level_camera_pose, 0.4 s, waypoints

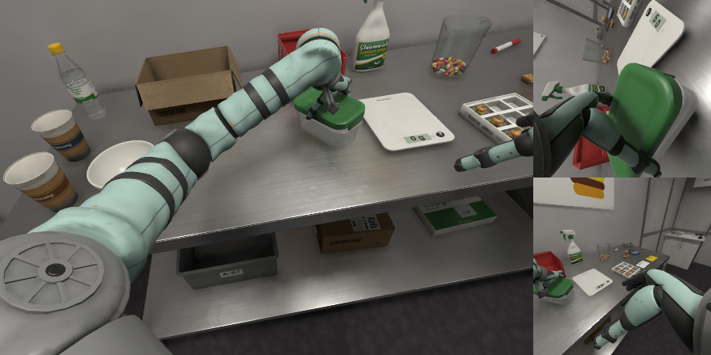R 213 191 206, -33 75 58, 87 0 50, 81, tips 13 -10 103, 18 89 104, 3 89 105. L 111 377 583, -25 91 34, -80 0 -60, 81, tips 22 20 99, 20 -91 100, 4 -106 95. Camera 454, -6 73 68, 100 8 0
R553548302467575558587500550081t500500500i500500500m500500500 L528594396475591534420500440081t500500500i500500500m500500500

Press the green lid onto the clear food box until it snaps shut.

R553548301467575558587500550081 L529596395475591534420501440081t501493503i499506502m500501500
